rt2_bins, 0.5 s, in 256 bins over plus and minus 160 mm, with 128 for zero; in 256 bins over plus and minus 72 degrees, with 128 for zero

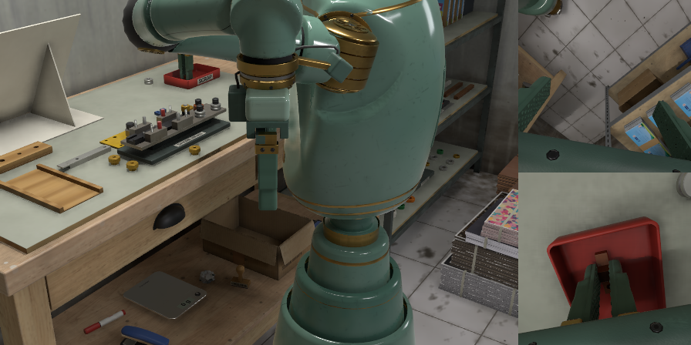R 428 -586 39, 1 1 -100, 82 -58 0, 12. L 184 577 276, 0 0 -100, 0 100 0, 110. Base. Camera 181 1317 638, 2 -90 -43, -100 -1 -1

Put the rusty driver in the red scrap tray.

0 128 127 128 128 128 128 198 128 128 128 128 128 128 0 128 128 128
